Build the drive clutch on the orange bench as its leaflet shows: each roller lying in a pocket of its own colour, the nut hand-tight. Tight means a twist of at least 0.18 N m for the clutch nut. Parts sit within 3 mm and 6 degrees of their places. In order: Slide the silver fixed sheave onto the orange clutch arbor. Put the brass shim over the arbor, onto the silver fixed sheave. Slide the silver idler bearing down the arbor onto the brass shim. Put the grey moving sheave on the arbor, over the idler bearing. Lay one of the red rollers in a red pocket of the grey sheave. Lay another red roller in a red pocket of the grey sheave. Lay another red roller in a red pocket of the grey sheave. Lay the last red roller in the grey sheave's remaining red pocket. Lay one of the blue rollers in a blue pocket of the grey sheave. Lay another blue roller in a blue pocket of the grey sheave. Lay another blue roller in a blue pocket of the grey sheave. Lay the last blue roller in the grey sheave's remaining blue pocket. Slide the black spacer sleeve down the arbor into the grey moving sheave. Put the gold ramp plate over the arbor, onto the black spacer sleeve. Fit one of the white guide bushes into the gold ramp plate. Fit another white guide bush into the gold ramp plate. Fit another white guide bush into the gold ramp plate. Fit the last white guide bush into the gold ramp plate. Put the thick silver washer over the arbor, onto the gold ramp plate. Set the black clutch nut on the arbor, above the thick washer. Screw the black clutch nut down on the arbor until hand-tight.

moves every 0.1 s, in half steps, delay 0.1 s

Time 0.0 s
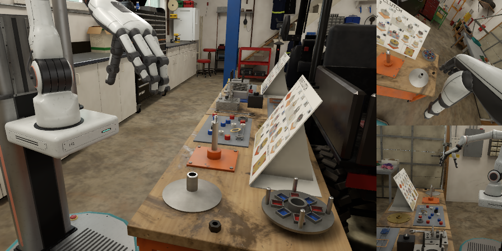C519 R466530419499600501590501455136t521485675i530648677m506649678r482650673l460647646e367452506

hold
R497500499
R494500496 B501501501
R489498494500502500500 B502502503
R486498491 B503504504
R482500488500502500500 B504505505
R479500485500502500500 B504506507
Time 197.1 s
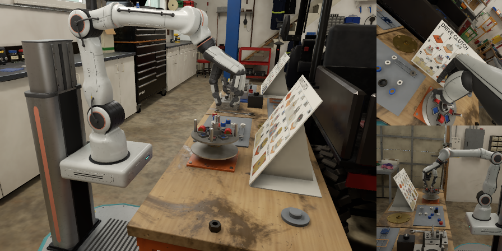C519 R530560492495600500599505490013t521542677i521590678m509562605r486557593l470555585e402497522

R522508571522480501500
R508514575521484502500
R499520580518486501500
R495524584518486501500
R491524586516486501500
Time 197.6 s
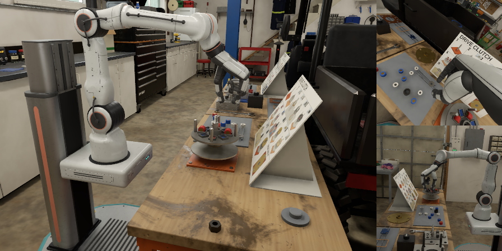C519 R535563515491598518599508511013t521542677i521590678m508562605r486557593l470555585e409496519

R492524583516486501500
R492526583518486501500
R492526583518486501500
R492524583516486501500
R492524583516486501500
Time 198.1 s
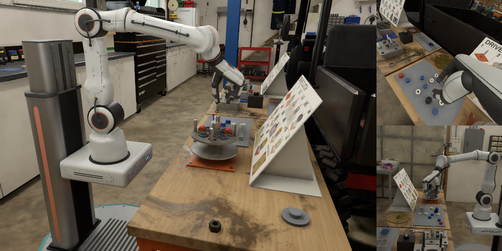C519 R533570538486594530597507525013t521542677i521590678m508562605r486557593l470555585e409496518

R494524582518486501500
R494524582518486501500
R492526583517486503500
R492526583516488501500
R494526582516488501500
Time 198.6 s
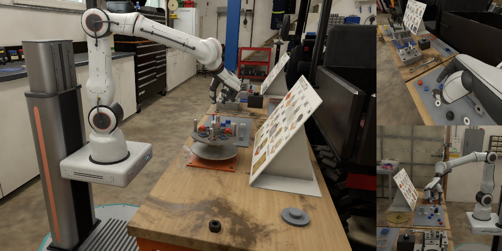C519 R531576562479589540592505539013t521542677i521590678m508562605r486557593l470555585e415496518

R494526582518486501500
R494528582518486501500
R494534562513490500500
R494546536509496500500
R496548515
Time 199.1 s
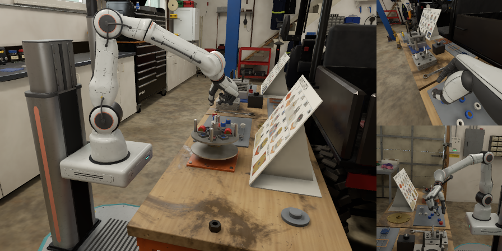C519 R530584582472584547586500550013t521542677i521590678m508562605r486557593l470555585e425496519

R497540503
R497524499502500499500
R497510499
hold
hold
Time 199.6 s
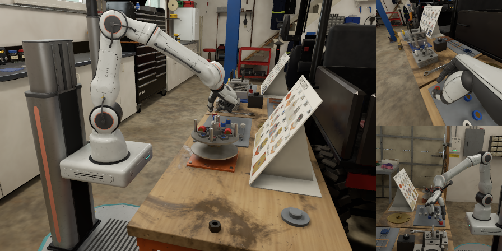C519 R529592583472583549586499551013t521542677i521590678m508562605r486557593l470555585e429497520

R499498498
hold
R499500498
R499504498
R497508499
R497512499
R497516499
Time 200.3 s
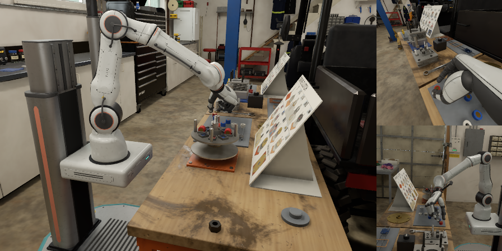C519 R530593583472583549586499550013t521542677i521590678m508562605r486557593l470555585e429497520

R499518498
R499516498
R499510498
R497506499
hold
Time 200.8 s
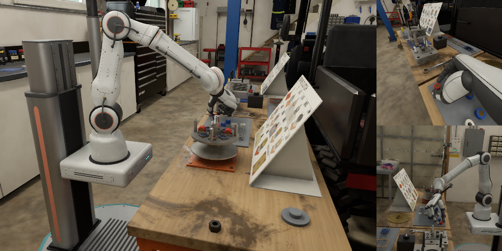C519 R529597583472583549586499550013t521542677i521590678m508562605r486557593l470555585e431497520

hold
R499498498
hold
Rt500503500i500497500
Rt500505500i501495500
hold
Rt500505500i501495500
Rt500503499i500497499
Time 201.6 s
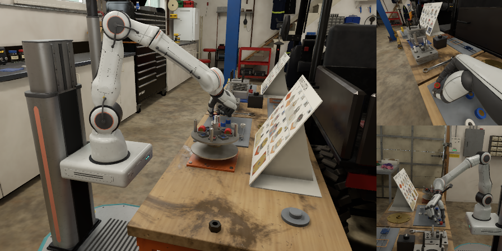C519 R529598583472583549586499550008t522545677i522587678m508562605r486557593l470555585e432497520

Rt501507498i501492498m500500497r500500497l500501497
Rt501512496i502488496m500500495r500500496l501500496
Rr500500496l501501496
Rt501513496i502487496m500500495r500500496l501501496
Rm500500496r500500496l501501496
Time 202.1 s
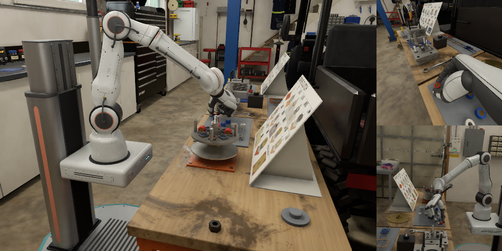C519 R529598583472583549586499550006t522547676i523586678m509562601r486557590l471556581e432497520

Rm500500496r500501496l500500497
Rt501512497m500500496r500501496l500500497
Rm500500496r500501496l500500497
Rm500500496r500501496l500501497
Rm500500496r500501497
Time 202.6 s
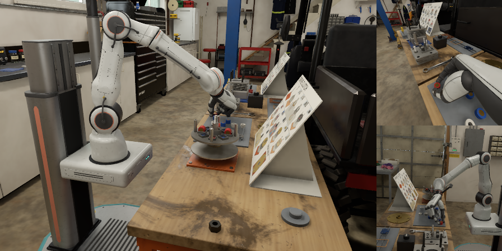C519 R529598583472583549586499550006t522547676i523585678m509563595r486558584l470557576e432497520

R499494498m500501496r499502497l500501498
R499476498
R500460496497502499500r499502498l499501499
R503460488488504499500
R508468479479508498500
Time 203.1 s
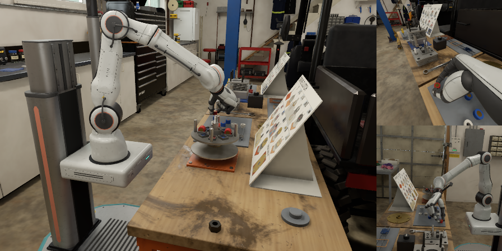C519 R530595583472583549587499550007t522547676i523585678m509564590r486560580l470558573e429497520

R512482473472510497500
R514490469467510495500
R515496466466510494500
R515494466464512494500
R515496466464512494500
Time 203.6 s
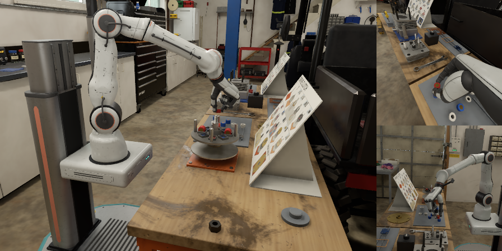C519 R533590575479594528591508541007t522547676i523585678m509564590r485561579l469559572e423496519

R516496468464512494500
R516496468464510494500
R518496467463510495500
R518500467463512495500
R516500468464512494500
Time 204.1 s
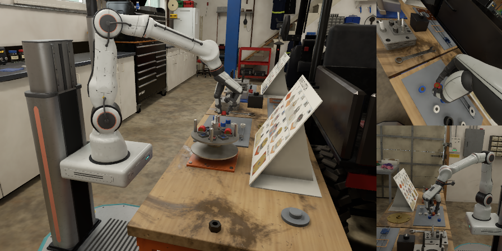C519 R538590566484599502595514528007t522547676i523585678m509564590r485561579l469559572e423496521

R515500466464512494500
R515500466463512495500
R516502468463510497500
R518502467463510497500
R518504467463512495500
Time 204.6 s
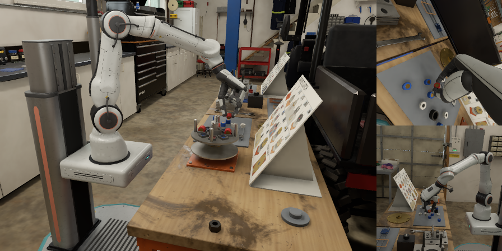C519 R543590555487594470598517509007t522547676i523585678m509564590r485561579l469559572e429497524

R518504467463512495500
R516504468463512497500
R515506466465512496500
R516506464463510495500
R517506461463512495500
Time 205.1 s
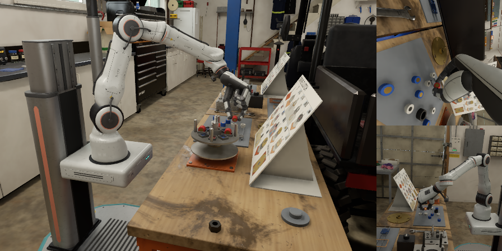C519 R549590545485581443599513493007t522547676i523585678m509564590r485561579l469559572e439500531

R516506464463512497500
R517508466463512497500
R515514471470510496500
R510520478478506499500
R504526485485504500500
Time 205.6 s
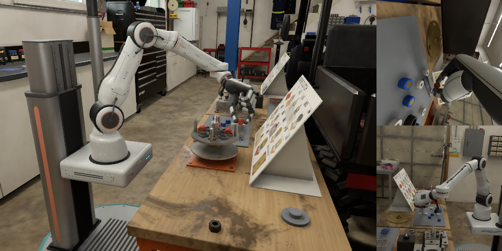C519 R553591535481563424598505480007t522547676i523585678m509564590r485561579l469559572e451506539

R499528494
R497518499
R497504499500498500500
hold
hold
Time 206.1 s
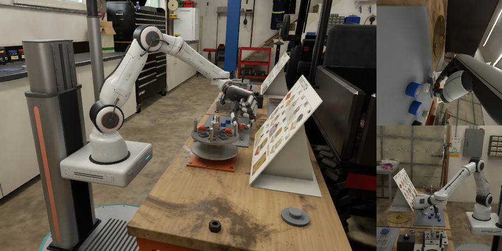C519 R555597533480556420597503477007t522547676i523585678m509564590r485561579l469559572e455509542

hold
hold
R497496497
Rt502513497l501501500
hold
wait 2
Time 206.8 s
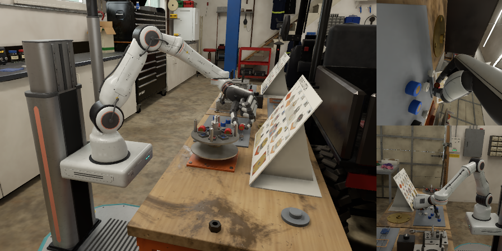C519 R554596533480556420597503478006t522547677i523585678m509564590r485561579l469559572e455509541

R497500499
R498504501
R496506502
R496506502
R497506499
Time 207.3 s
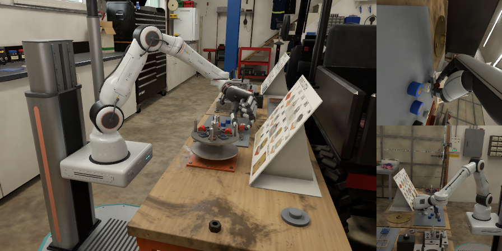C519 R554597533480556420597503478006t523547677i523586678m509564590r485561579l469560572e455509542

R497506499
R497506499
R496506502
R496504502500502500500
R499496498500500500500
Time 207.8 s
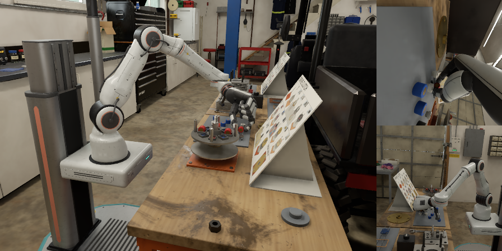C519 R554599533480556420597503478007t522547677i523585678m509564590r485561579l469560572e456510542

hold
hold
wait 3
Rt501507498i501493498
Rt500501500i500499500
Rt500499500i500501500
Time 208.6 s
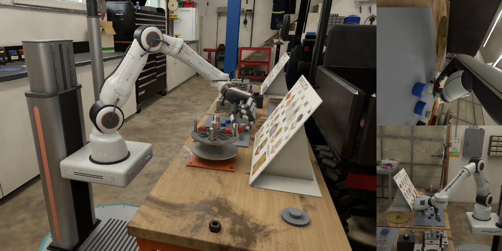C519 R554599533480556420597503478007t523546677i523586678m509564590r485561579l469560572e456510542

Rt500499500i500502500
Rt500498500i500502500
Rt500498500i499502500
Rt500498500
Ri500501500
Ri500501500m500497505r500498506l501498505
Rt499500500m500496507r500498505l500498504
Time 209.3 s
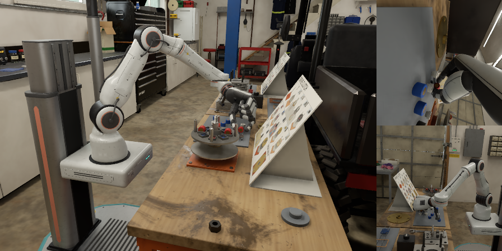C519 R554599533480556420597503478013t522543677i522589678m509564589r485561579l469560572e456510542

R497490499m500501508r500497509l501497508
R497474499m500500506r500500506l500499505
R497464497503496501500r500500505l500500504
R497466497509488505500m500500503r500500503l500500502
R493474494515480509500m500500503r500500503l500500502
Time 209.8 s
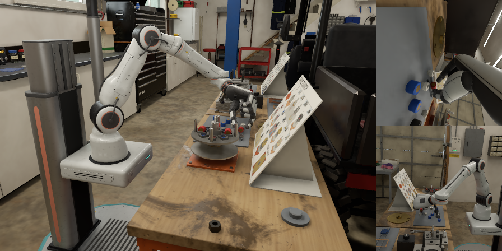C519 R554595533480556420598504479012t521542677i522590678m509561599r485559589l469557581e454508541

R492484493518474509500m500500503r500500502l501500502
R492488493520470510500m500500503r500499502l501500502
R493490494522470510500m500500503
R493490494522472510500m500501503r500499501l500499501
R494492492522472510500l500499501
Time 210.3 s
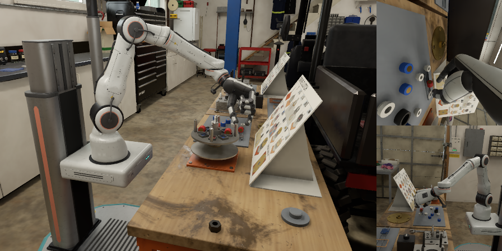C519 R553591532493567426599515504012t521542677i522590678m509561603r485558593l470556584e441501531

R494492492522470510500
R494490492523470511500
R494490492523472511500
R496490491522472510500
R496492491522472510500
